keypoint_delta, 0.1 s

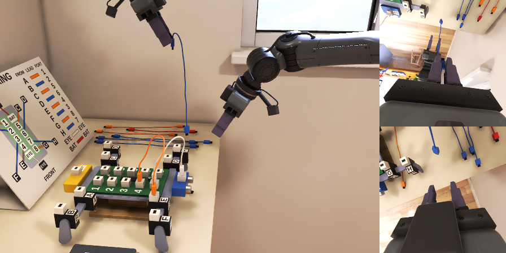R 83 391 928, -47 87 14, 31 1 95, 36. L -60 162 983, 50 86 -6, 12 -1 99, 13. Base. Camera 504, 0 38 92, 100 0 0

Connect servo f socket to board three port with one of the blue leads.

R491501490501500515506500503 L500500500498500487501500513
